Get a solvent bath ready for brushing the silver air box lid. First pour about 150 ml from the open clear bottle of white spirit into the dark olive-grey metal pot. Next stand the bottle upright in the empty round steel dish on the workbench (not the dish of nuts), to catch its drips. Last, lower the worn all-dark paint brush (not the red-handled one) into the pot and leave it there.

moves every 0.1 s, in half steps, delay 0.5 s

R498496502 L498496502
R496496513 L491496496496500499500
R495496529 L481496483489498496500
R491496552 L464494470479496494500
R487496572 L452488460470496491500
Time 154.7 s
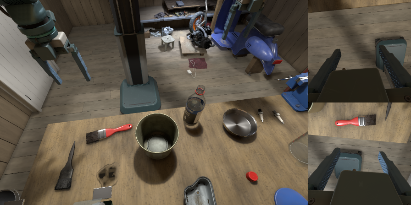C553 R435579331500600500401500487080e430516356 L581579389500600499401500487080e567516411

R485496582 L445484453465496488500
R483496586 L442478450463496488500
R486496576 L444472451464494490500
R489496563 L447468455464494490500
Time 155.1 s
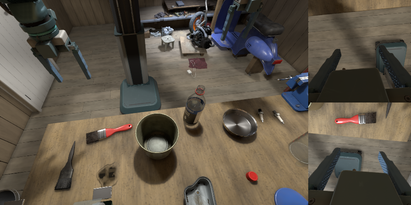C553 R434579336500600500401500487080e429516361 L577579385502600492401501486080e563516412

R493496548 L447462457464496490500
R494498536 L448458459462496491500
R496496521 L448452461462496493500
R498496511 L449448465462496493500
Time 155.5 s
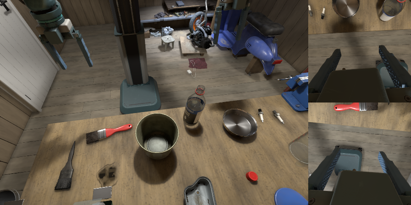C553 R431579353500600500401500487080e426516378 L566575375510594468402504481080e548516418

L451444468464498490500
L452440470464498490500
L453436474462498493500
L453432478462498495500
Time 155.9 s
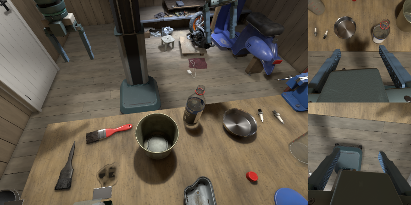C553 R430579361500600500401500487080e425516385 L555567366517582445403505477080e534516424

L456436484464500494500
L463444487471500495500
L474456491479500498500
L481466495484502499500
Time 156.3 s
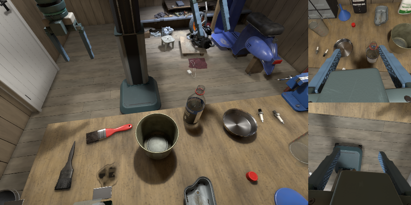C553 R430579361500600500401500487080e425516386 L545556359523563426404504473080e523516429

L488478500489502498500
L494488501
hold
hold
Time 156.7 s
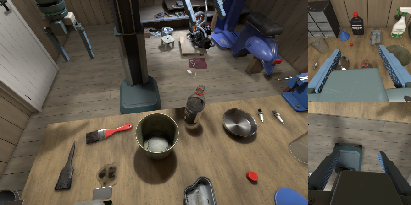C553 R430579361500600500401500487080e425516386 L537545356525546415404501472080e515516434

hold
hold
hold
L501496506
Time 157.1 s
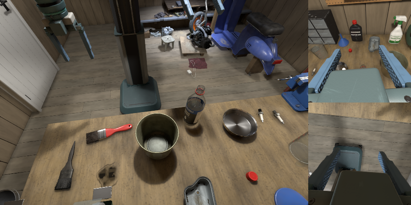C553 R430579361500600500401500487080e425516386 L536543356524542413404500473080e514516435

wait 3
R498498502 L498498502
R498500502 L498502502
R498508502e500510500 L498508502e500510498
R500516502e500518500 L498514502e500518500
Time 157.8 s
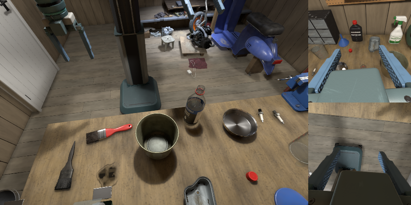C553 R430579361500600500401500487080e425516386 L536543356524542413404500473080e514516435

R500522502e500526500 L498522502e500526500
R500528502e500532500 L500528502e500532500
R498536502e500538500 L500536502e500538498
R498542502e500544500 L500542502e500544498
R498548502e500546500 L498548502e500546498
R500554502e500546500 L498554502e499546496
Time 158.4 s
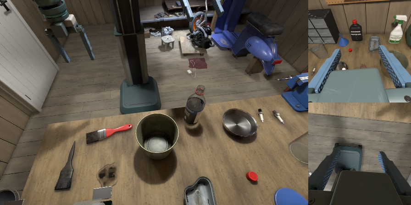C553 R430581361500600500401500487080e425519385 L536545356524542413404500473080e514519435

R500556502e500546500 L499554504e501546496
R500556502e500546500 L501550504e500546498
R498556502e500546500 L501550504e500546498
R498554502e500546500 L498548502e500546498
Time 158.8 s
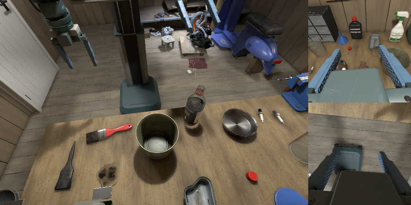C553 R430590361500600500401500487080e425528385 L536554356524542413404500473080e514528435

R498556502e500546500 L498550502e500546498
R500556502e500546500 L498548502e500546498
R500556502e500546500 L500548502e500546498
R500556502e500546500 L500548502e500546498
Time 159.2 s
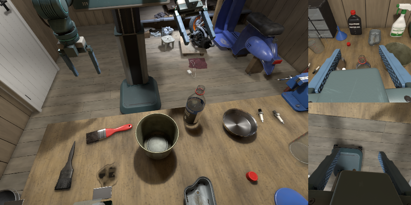C553 R430600361500600500401500487080e425538385 L536564356524543413404500473080e515538435

R498556502e500546500 L500548502e500546498
R498556502e500546500 L498548502e500546498
R500558502e500546500 L498550502e500546498
R500558502e500546500 L498550502e500546498
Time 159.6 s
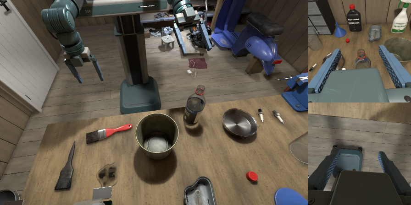C553 R430610361500600500401500487080e425548385 L536575356524544413404500473080e514548435

R500554502e500546500 L500546502e500546500
R498556502e500546500 L500546502e500546500
R498556502e500546500 L500548502e500546500
R498556502e500546500 L498550502e500546498
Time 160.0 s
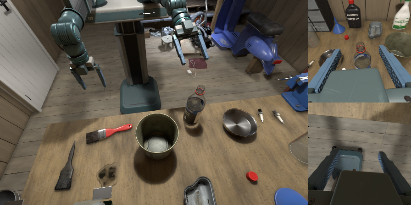C553 R430620361500600500401500487080e425558385 L536585356524544413404500473080e514558435

R500556502e500546500 L498548502e500546498
R500556502e500546500 L498548502e500546500
R500556502e500546500 L500548502e500546500
R500558502e500546500 L500550502e500546498
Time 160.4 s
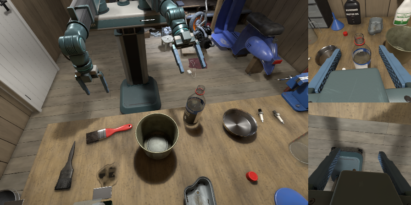C553 R430630361500600500401500487080e425568386 L536594356524543413404500473080e515568434

R500556502e500546500 L500548502e500546500
R498558500e500546500 L498548502e500546500
R498558500e500546500 L498548502e500546500
R498556502e500546500 L498548502e500546500
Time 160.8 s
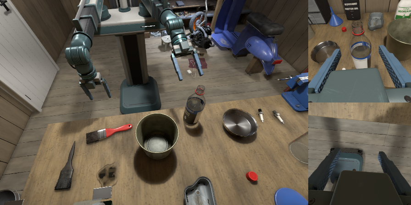C553 R430640361500600500401500487080e425578386 L536605356524544413404500473080e514578434

R500558502e500546500 L500548502e500546498
R500556502e500546500 L500548502e500546500
R500556502e500546500 L500548502e500546498
R500556502e500546500 L500548502e500546500
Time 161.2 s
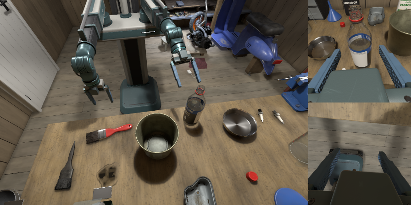C553 R430650361500600500401500487080e425588385 L536615356524544413404500473080e514588434

R500554502e500546500 L500546502e500546500
R498548502e500546500 L498540502e498546502
R498540502e500542500 L498532502e498542502
R498528500e500532500 L498524502e498532502
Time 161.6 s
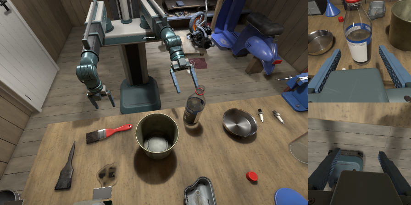C553 R430660361500600500401500487080e425598385 L536625356524544413404500473080e515598434

R500516500e500520498 L500516502e500520500
R500506502e500510500 L500508502e500510500
hold
hold
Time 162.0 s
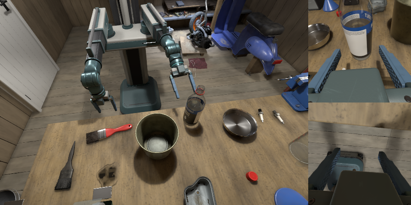C553 R430670361500600500401500487080e425608386 L536634356524542413404500473080e514608435

hold
L502496489
L506496477
L512498463
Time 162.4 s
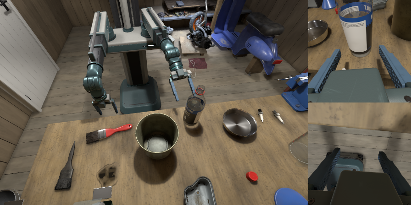C553 R430674361500600500401500487080e425611386 L536637356524542413404500473080e514611435

L514498457500498500500
L516496454
L514496453
L514496453
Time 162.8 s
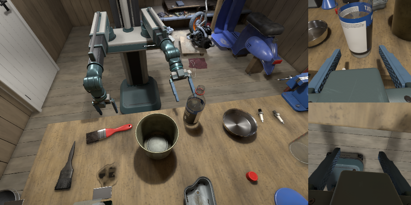C553 R430673361500600500401500487080e425611386 L537637354524542413404500473080e515611432

L514496455
L513496459
L510496466
L507496474
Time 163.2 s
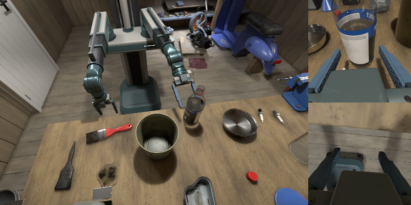C553 R430673361500600500401500487080e425611386 L540637344525542413404500472080e518611423

L505496481
hold
L500496498
L500496502498500500460
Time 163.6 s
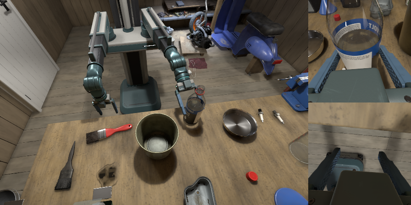C553 R430673361500600500401500487080e425611386 L542637335525542413404500472080e520611413

L500496502498500500460
L500496502500500500460
hold
hold
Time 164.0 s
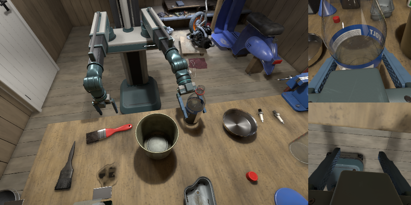C553 R430673361500600500401500487080e425611386 L543637332525542413404500472080e521611411

L498498502500500500490
L498498502500500500490
L498498502500500500490
L498496502500500500490
